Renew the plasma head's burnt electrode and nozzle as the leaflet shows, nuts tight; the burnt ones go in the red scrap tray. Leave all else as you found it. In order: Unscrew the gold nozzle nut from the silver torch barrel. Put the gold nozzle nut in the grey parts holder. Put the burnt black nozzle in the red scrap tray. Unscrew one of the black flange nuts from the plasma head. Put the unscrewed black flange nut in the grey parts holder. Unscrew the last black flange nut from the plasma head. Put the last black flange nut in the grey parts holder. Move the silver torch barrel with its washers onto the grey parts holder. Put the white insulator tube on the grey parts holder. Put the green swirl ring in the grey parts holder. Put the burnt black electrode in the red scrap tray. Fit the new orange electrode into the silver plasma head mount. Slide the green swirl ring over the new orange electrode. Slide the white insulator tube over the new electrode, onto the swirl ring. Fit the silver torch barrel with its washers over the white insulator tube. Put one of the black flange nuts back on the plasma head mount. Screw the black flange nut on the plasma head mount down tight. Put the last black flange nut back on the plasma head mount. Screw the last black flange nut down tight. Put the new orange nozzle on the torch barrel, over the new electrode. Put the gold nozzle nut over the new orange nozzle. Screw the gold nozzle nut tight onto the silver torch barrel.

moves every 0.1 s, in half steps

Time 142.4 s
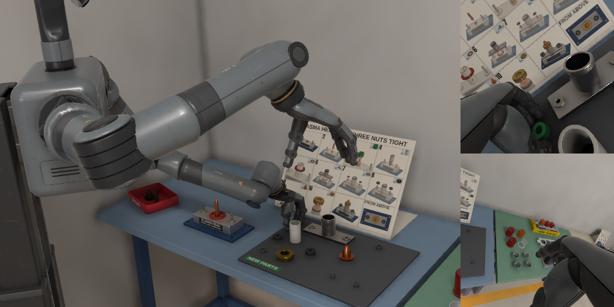C521 R536607510501600500599499516096t517487622i529606623m506607625r482607621e453573439 L536714641500600500435500424036t517479623i526427625m506427624r487460566e432646638

hold
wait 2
Lt500494500i499506500m500505500
Lt500489500i499512500m500511500
Lt500488500i499513500m500511500
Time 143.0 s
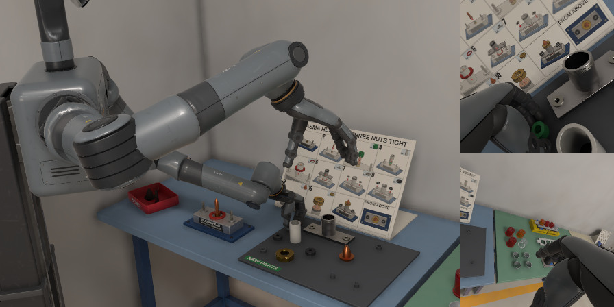C521 R536607510501600500599499516096t517487622i529606623m506607625r482607621e453573439 L536714641500600500435500424026t517474624i525432625m506432624r487460566e432646638

Lt500490500i499506499m500510500
Lt500500499i500502499m500500499
Lt501496498i500503499m500501499r500500499
Lt501492497i500505499m500502498r500500497
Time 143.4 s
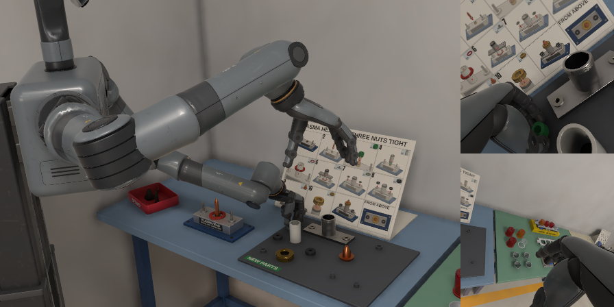C521 R536607509501600500599499516096t517487622i529606623m506607625r482607621e453573439 L536714641500600500435500424019t517472624i525437625m506436624r487460566e432646638

Lt501489497i500506498m500504498
Lr500500497
Lm500505499r500500497
Lm500504499
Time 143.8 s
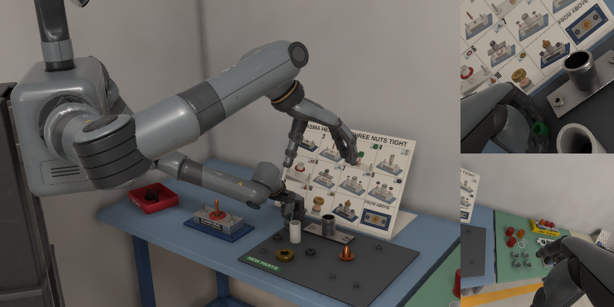C521 R536607509501600500599499516096t517487622i529606623m506607625r482607621e453573439 L536714641500600500435500424017t516470623i525438624m506437624r487460562e432646638

Lr500500497
hold
L500496500r500499497
L500488500
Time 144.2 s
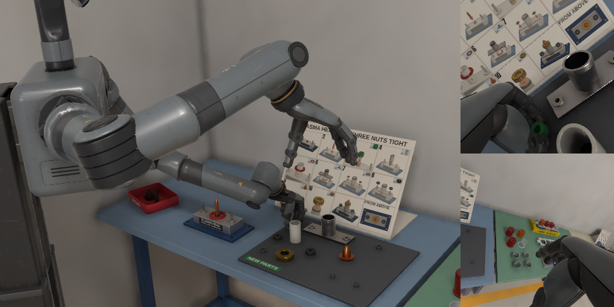C521 R536607510501600500599499516096t517487622i529606623m506607625r482607621e453573439 L536713641500600500435500424017t516470623i525438624m506437624r487459559e432646638

L492470503
L477444505t502490498r500499498
L456428511
L435430516e438502543
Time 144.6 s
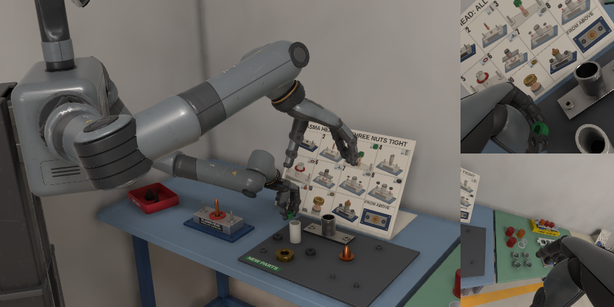C521 R536607509501600500599499516096t517487622i529606623m506607625r482607621e453573439 L531703642501600500435500424017t517470623i525438624m506437624r487458557e425646642

L419440520
L409452521
L404460522
L402466524
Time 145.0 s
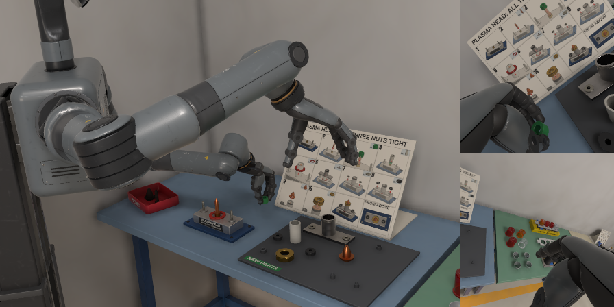C521 R536607510501600500599499516096t517487622i529606623m506607625r482607621e453573439 L512691646501600500435501424017t517470623i525437624m506437624r487458556e407646650

L400472524e406482528
L398478524e402474526
L398486524e401470520
L400492524
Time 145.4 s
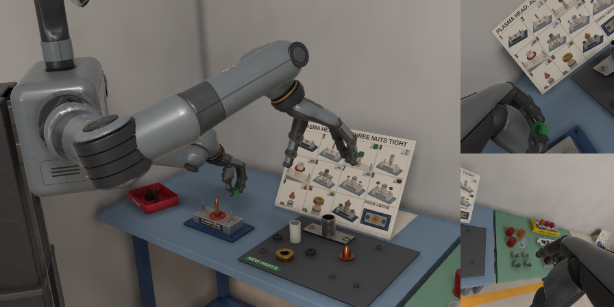C521 R536607510501600500599499516096t517487622i529606623m506607625r482607621e453573439 L490686652501600500435501424017t517470623i525437624m506437624r487458556e385641656

L421502518
L450514512
L477516505
L494510501
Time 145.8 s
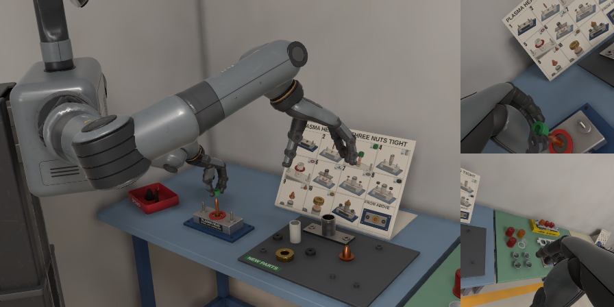C521 R536607510501600500599499516096t517487622i529606623m506607625r482607621e453573439 L478688654501600500435501424017t517470623i525437624m506437624r487458556e372637656

hold
L500500500
hold
hold
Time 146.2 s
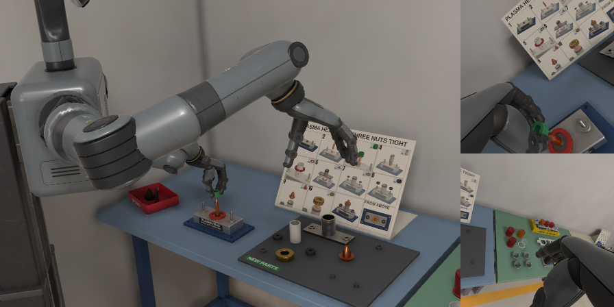C521 R536607510501600500599499516096t517487622i529606623m506607625r482607621e453573439 L478688654501600500435500424017t517470623i525437624m506437624r487458556e372637655

L500506498502500502500
L500514498504500502500
L500524498
L500534500
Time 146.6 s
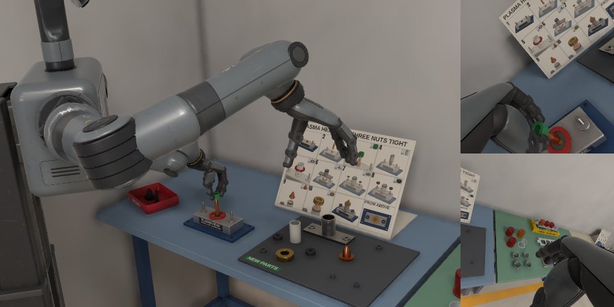C521 R536607509501600500599499516096t517487622i529606623m506607625r482607621e453573439 L478691654499600502435501424017t517470623i525437624m506437624r487458556e373638655

L500546500
L498554500e503506494
L500544500
L500526500
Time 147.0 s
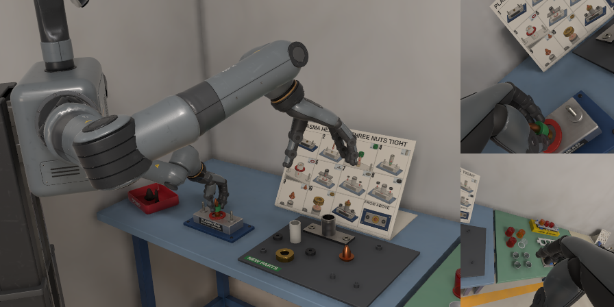C521 R536607510501600500599499516096t517487622i529606623m506607625r482607621e453573439 L478701654499600502435501424017t517470623i525437624m506437624r487458556e374639653

L500510500
hold
hold
hold
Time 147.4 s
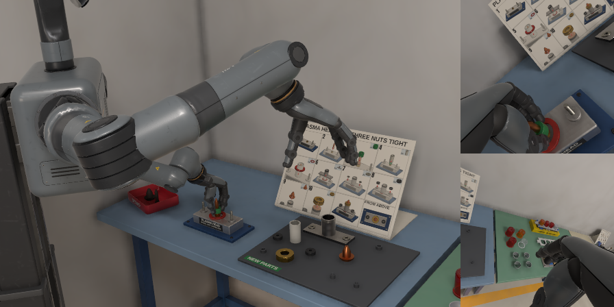C521 R536607509501600500599499516096t517487622i529606623m506607625r482607621e453573439 L478703654499600502435501424017t517470623i525437624m506437624r487458556e374640653

Lt500493498i500504499r500499500
Lt500498500i500501500m500501500r500499500
Lt500501500i500499500m500499500r500501500
Lt500501500i500499500m500498500r500501500
Lt500502500i500498500m500498500
Lt500502500i500497500m500497500
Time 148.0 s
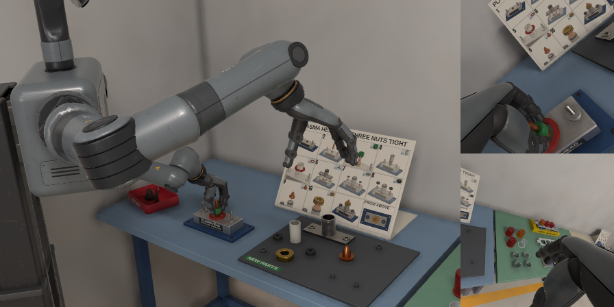C521 R536607509501600500599499516096t517487622i529606623m506607625r482607621e453573439 L478703654499600502435501424021t517472624i525436625m506435624r487458556e374640653

Lt500505500i501494500m500495500r500500502
L500498500t500506500i501493500m500494500r500501505
Lr500502506
Lr500502506
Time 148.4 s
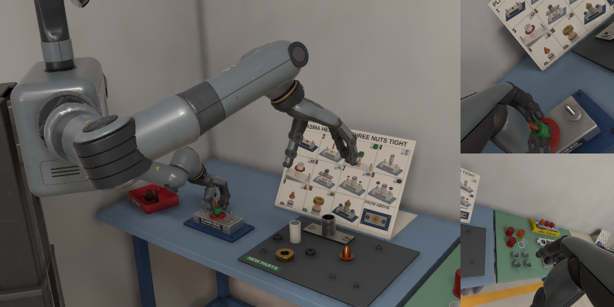C521 R536607510501600500599499516096t517487622i529606623m506607625r482607621e453573439 L478703654499600502435501424033t517478624i526429625m506429624r487459561e374639653

Lr500500505
Lr500500504
L500496500t500502500i500498500m500497500
L500480500t500506500i501494500m500494500
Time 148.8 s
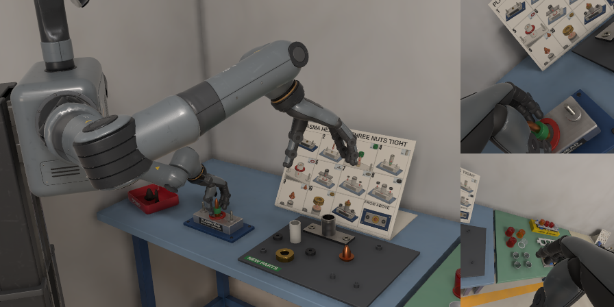C521 R536607510501600500599499516096t517487622i529606623m506607625r482607621e453573439 L478702654499600502435501424035t517479624i526428625m506428624r487460566e374639653

L500458500m500494500
L500438500
L504430499e502488516
L526444487
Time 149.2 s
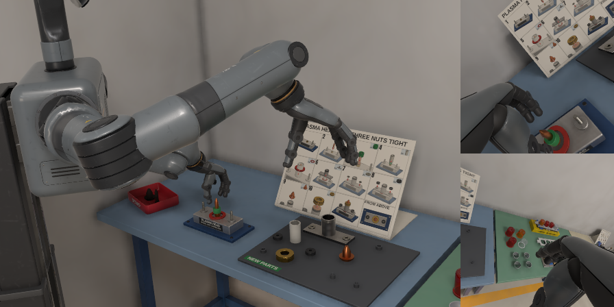C521 R536607509501600500599499516096t517487622i529606623m506607625r482607621e453573439 L478690654500600502435501424046t516484624i526422625m506422625r487460566e373637655

L552464472
L574482459
L589492451
L593498447
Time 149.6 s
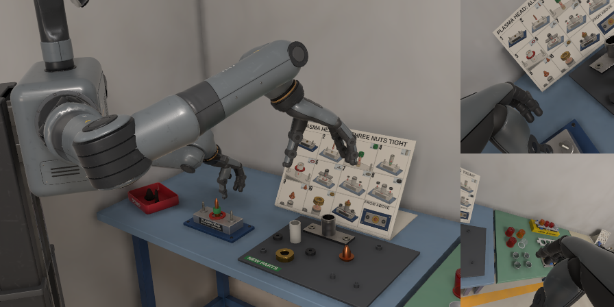C521 R536607510501600500599499516096t517487622i529606623m506607625r482607621e453573439 L493685646499600502435501424046t516484624i526422625m506422625r487460566e390644653

L593502447e602522476
L591506449498502498500
L591510449
L591516449
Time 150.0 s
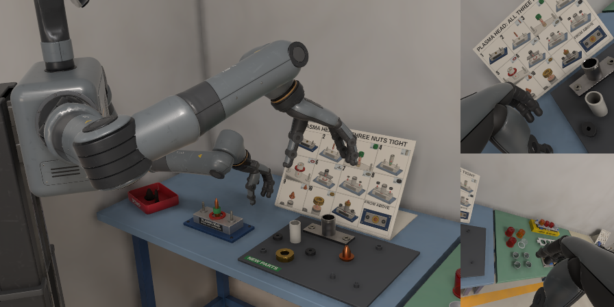C521 R536607510501600500599499516096t517487622i529606623m506607625r482607621e453573439 L514686634500600501435501424046t516484624i526422625m506422625r487460566e412648646

L591520449
L585528452
L576538457
L550540472e546490473
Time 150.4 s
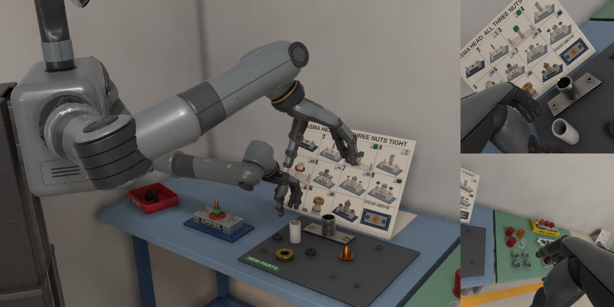C521 R536607509501600500599499516096t517487622i529606623m506607625r482607621e453573439 L532693624499600501435500424046t516484624i526422625m506422625r487460566e431647636

L522534489
L504520499498500498500
hold
hold
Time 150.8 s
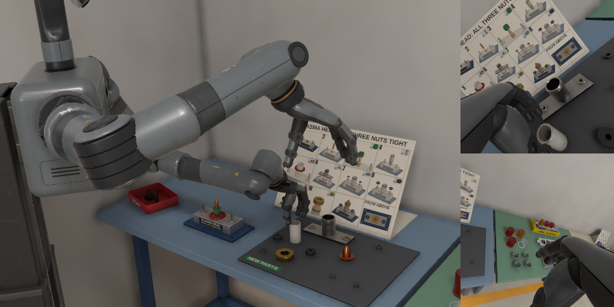C521 R536607510501600500599499516096t517487622i529606623m506607625r482607621e453573439 L535697622500600501435500424046t516484624i526422625m506422625r487460566e433646634

hold
L500516500
L500532500
L500546500
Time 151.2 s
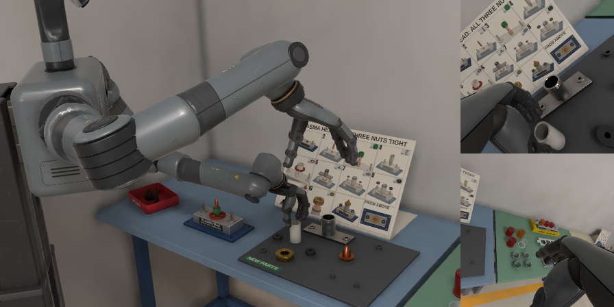C521 R536607509501600500599499516096t517487622i529606623m506607625r482607621e453573439 L535701622500600501435500424046t516484624i526422625m506422625r487460566e433647634

L500552502
L498542500
L498526500
L500512500
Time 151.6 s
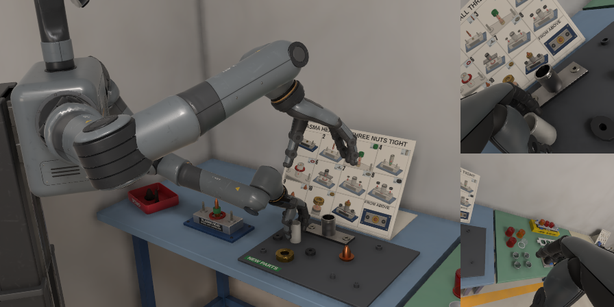C521 R536607510501600500599499516096t517487622i529606623m506607625r482607621e453573439 L535710622500600501435500424046t516484624i526422625m506422625r487460566e433647631

L500504500
hold
hold
Lt500493500i499505500m500505500
Lt500487500i499511500m500511500
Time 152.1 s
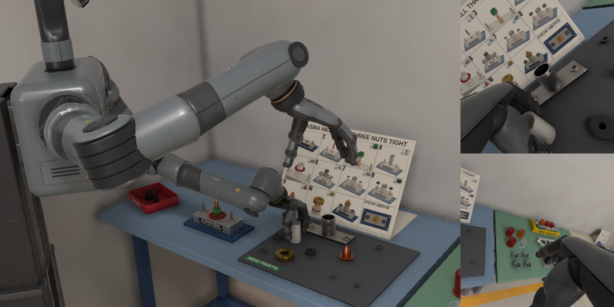C521 R536607510501600500599499516096t517487622i529606623m506607625r482607621e453573439 L535710622500600500435500424040t516481624i526425625m506424625r487460566e433647631

Lt500487500i499512500m500512500
Lt500489500i499512500m500512500
Lt501499499i500501499m500500499
Lt501493497i500502498m500501498r500499498
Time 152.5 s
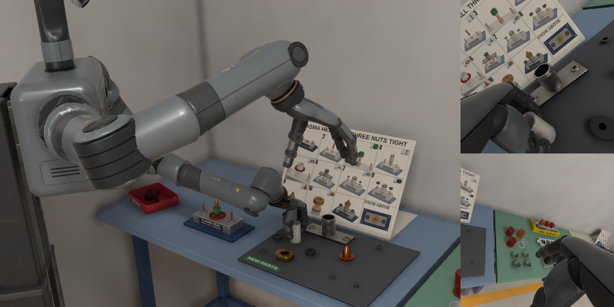C521 R536607509501600500599499516096t517487622i529606623m506607625r482607621e453573439 L535710622500600500435500424028t516476624i525432625m506432625r487460566e433647631

Lt502487496i500503498m500502497r500500497
Li500505499
Li499507499m500505499r500500497
Lr500500497
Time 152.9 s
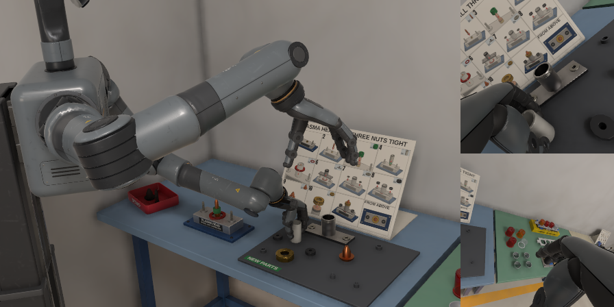C521 R536607509501600500599499516096t517487622i529606623m506607625r482607621e453573439 L535710622500600500435500424026t517473623i526431625m506431624r487460562e433647631

hold
Lr500500497
hold
L500492500
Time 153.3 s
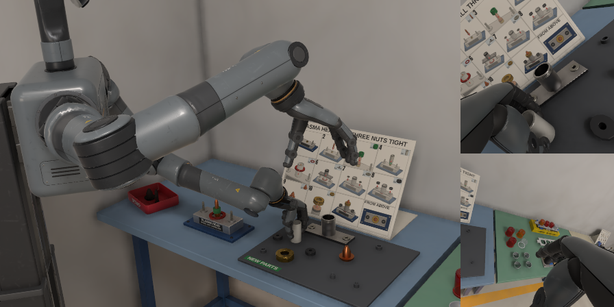C521 R536607510501600500599499516096t517487622i529606623m506607625r482607621e453573439 L535710622500600500435500424026t517473623i526431625m506431624r487460559e433647631

L500480500r500499498
L491460505
L476440513
L457430523r500499499e461502541
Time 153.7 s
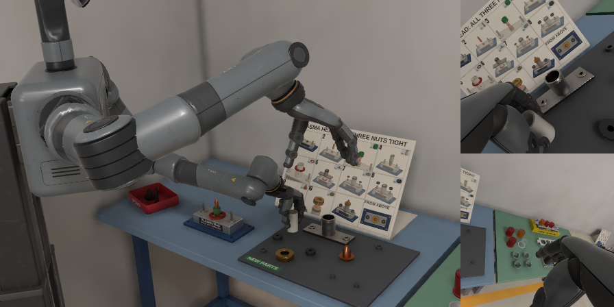C521 R536607509501600501599499516096t517487622i529606623m506607625r482607621e453573439 L532700624500600500435501424026t517473623i526431625m506431624r487459558e430648634

L437436536
L424448543
L417456548
L413464548
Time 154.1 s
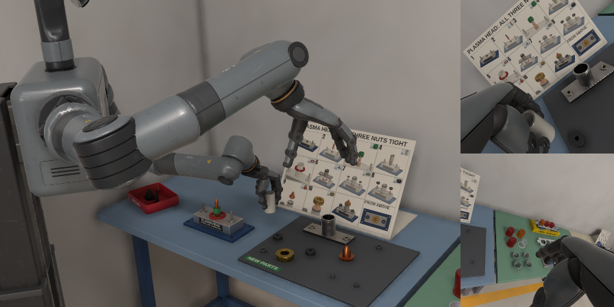C521 R536607510501600500599499516096t517487622i529606623m506607625r482607621e453573439 L515689633501600500435501424026t517473623i526431625m506431624r487458557e415648644

L411470547
L411476549e410482541
L409480551
L409486551
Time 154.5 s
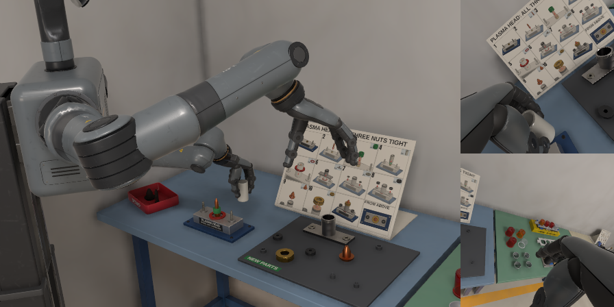C521 R536607510501600501599499516096t517487622i529606623m506607625r482607621e453573439 L496684644501600500435501424026t517473623i526431625m506431624r487458557e395645653

L409490551
L415500548
L429512539e422462512
L452528526e449474506
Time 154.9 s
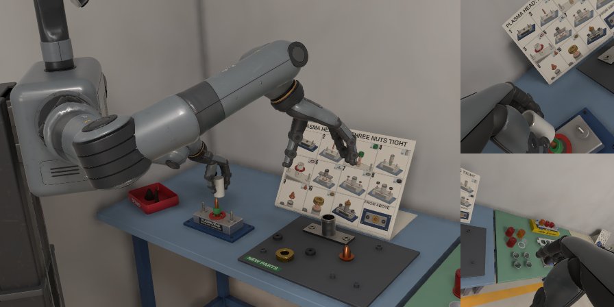C521 R536607510501600501599499516096t517487622i529606623m506607625r482607621e453573439 L479685654501600501435501424026t517473623i526431625m506431624r487458557e375637656

L480544512e478494495
L498542502e497504494
L502522498
Lt500490498m500505498r500499499
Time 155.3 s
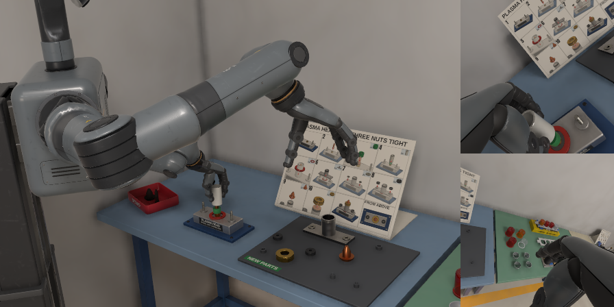C521 R536607510501600500599499516096t517487622i529606623m506607625r482607621e453573439 L478692654500600501435501424026t517473623i526431625m506431624r487458557e372637656

hold
hold
hold
L499504496510500497500
